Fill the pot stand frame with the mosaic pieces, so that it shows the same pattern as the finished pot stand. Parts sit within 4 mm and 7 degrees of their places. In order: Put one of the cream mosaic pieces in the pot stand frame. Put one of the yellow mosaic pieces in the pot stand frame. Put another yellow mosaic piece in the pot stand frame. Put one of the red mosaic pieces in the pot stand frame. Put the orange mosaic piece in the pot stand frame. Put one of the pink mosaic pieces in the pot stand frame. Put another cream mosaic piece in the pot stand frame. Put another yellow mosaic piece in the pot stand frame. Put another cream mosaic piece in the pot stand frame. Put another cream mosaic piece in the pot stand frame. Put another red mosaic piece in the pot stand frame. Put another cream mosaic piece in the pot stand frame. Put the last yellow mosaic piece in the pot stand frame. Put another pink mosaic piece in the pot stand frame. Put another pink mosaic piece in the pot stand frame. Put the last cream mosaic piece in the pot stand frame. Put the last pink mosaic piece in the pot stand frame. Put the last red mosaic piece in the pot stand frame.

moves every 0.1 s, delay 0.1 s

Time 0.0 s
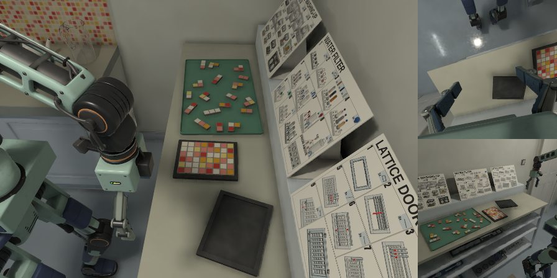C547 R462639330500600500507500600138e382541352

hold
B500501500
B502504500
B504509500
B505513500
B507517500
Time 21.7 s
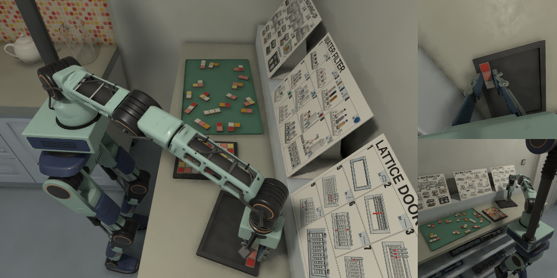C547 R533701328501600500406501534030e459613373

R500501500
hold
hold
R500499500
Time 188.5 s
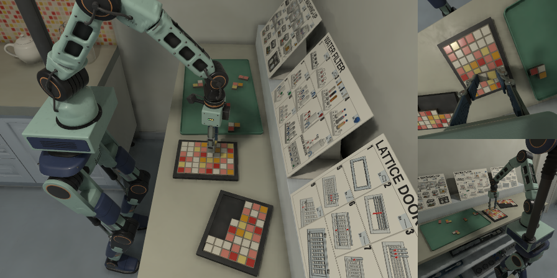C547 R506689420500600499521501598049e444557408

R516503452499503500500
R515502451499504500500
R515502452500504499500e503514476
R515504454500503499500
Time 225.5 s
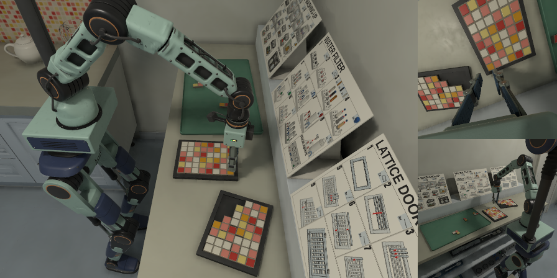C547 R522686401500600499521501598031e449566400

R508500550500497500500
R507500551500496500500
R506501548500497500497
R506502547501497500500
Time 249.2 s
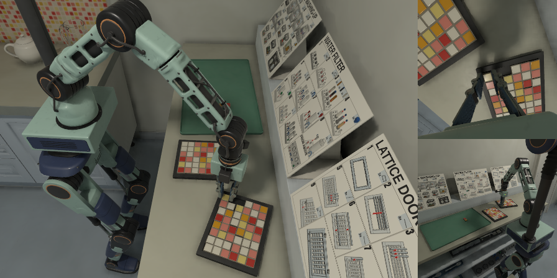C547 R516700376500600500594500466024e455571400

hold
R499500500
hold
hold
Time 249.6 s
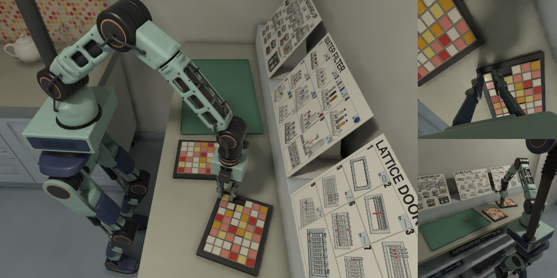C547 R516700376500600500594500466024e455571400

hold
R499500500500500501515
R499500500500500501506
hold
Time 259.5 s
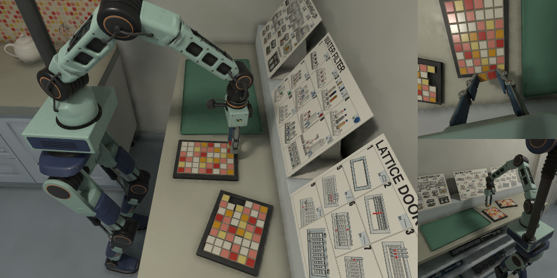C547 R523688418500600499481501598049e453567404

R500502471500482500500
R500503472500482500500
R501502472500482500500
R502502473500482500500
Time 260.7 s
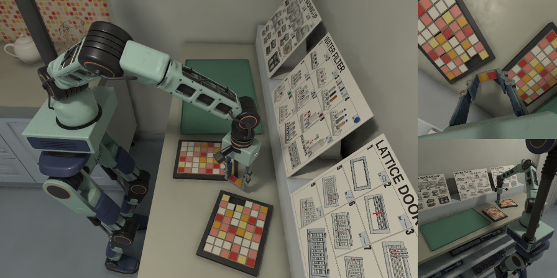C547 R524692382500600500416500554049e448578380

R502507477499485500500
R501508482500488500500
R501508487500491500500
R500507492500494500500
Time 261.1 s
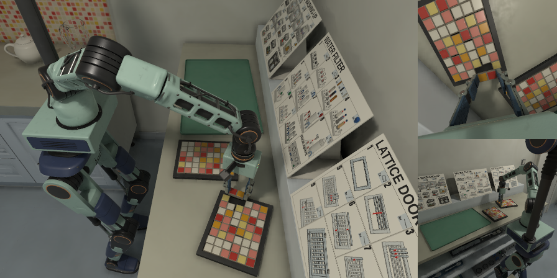C547 R524695375500600500407500538049e447582377

R500506496499496500500
R500504498
hold
hold
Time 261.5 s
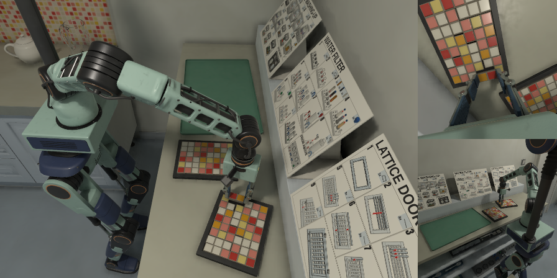C547 R524697373500600499406500533049e448584375

hold
R501500500
R501501500
R501502500
R502502500
R501502499
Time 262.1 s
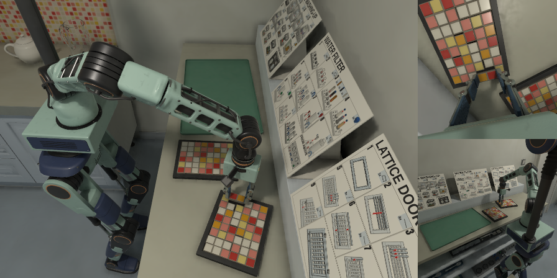C547 R524697373500600499406500533049e448584375

hold
hold
R500500500
hold
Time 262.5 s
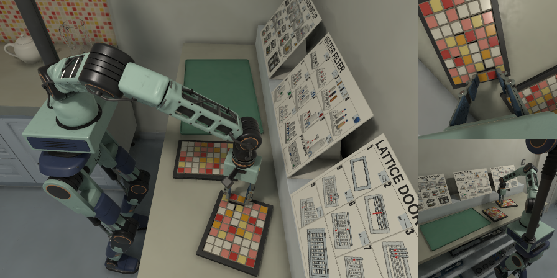C547 R525698373500600499406501533049e448585375

R500500500501501500500
hold
R500500500500500500500
hold
hold
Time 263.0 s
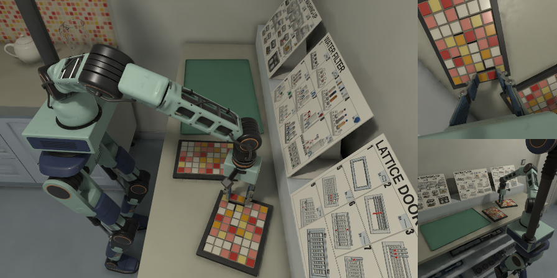C547 R525698373500600500406500534049e448585375

R500501499
hold
R500501500
R500501500
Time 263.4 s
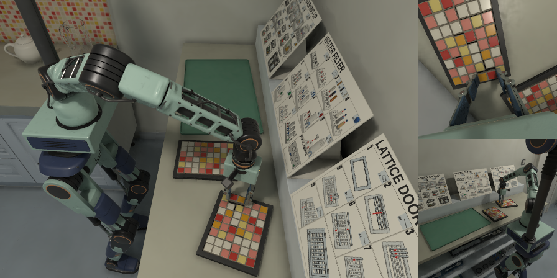C547 R525698372500600500406500534049e448585375

R500502500
R500502500
R500502500
hold
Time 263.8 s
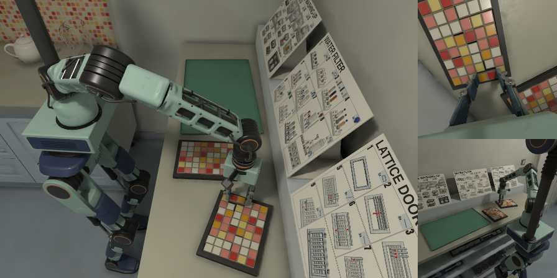C547 R525699372500600500406500534049e449585375

hold
hold
R500500499
R500500498
R500500498
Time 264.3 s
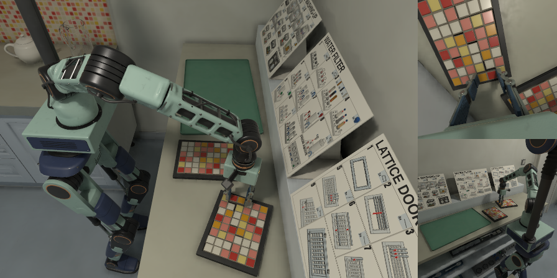C547 R525699372500600500406500534049e449586375

R500500498
R500500498
hold
hold
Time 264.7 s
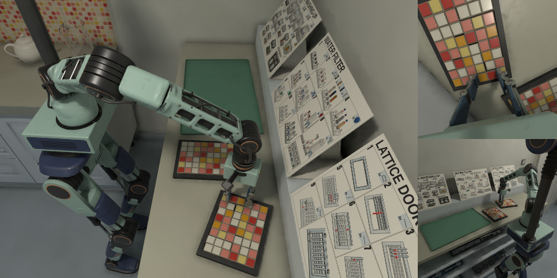C547 R525699371500600500406500534049e448586374

hold
R500500500500500500514
R500500500500500500506
hold
hold
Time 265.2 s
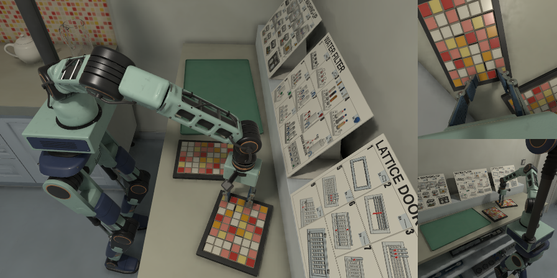C547 R525699371500600500406500534055e448586374

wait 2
R500499500
R500497500
R499493500
R499490500500500500512e495496498
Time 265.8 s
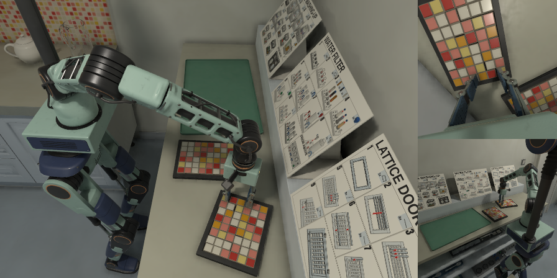C547 R525698371500600500406500534055e448585375

R499484501
R498479501500500500533
R496472501
R494467499500500500528
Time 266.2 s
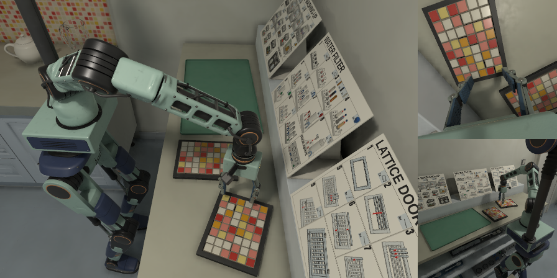C547 R524689372501600500406501533088e445580375

R491462498
R489459500500500501528
R486459500
R486461500501500500519
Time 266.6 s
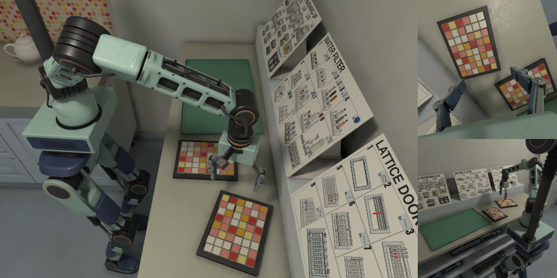C547 R519671371501600499406501534126e437570378

R486464499501500500500e480483503
R486468499
R489474499
R492478499
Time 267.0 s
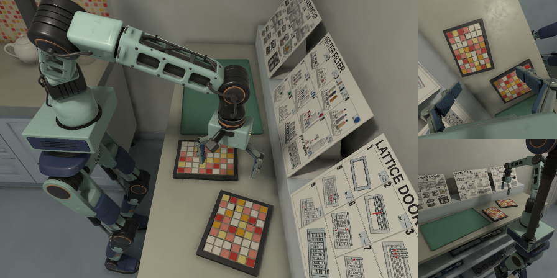C547 R513657371501600500406501534137e429562380

R495485499
R498490499
R499495500
hold
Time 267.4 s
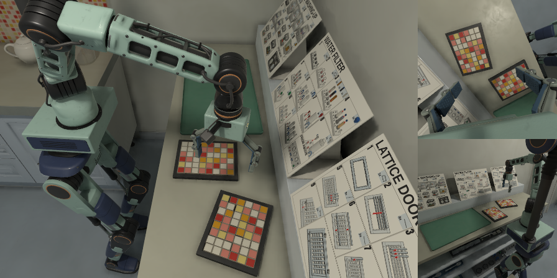C547 R512652371501600500406501534137e427561382

hold
hold
hold
hold
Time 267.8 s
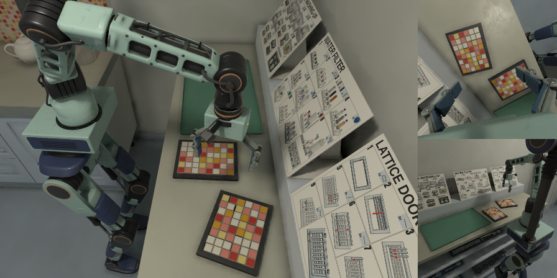C547 R512652371501600500406501534137e427560382

hold
hold
hold
hold
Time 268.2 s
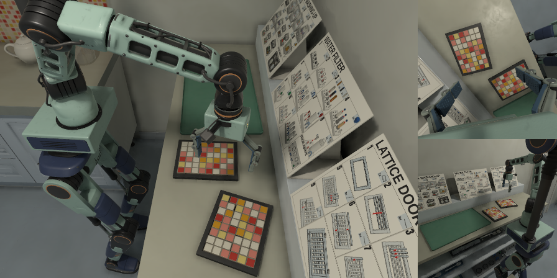C547 R512652371501600500406501534137e427560382

done
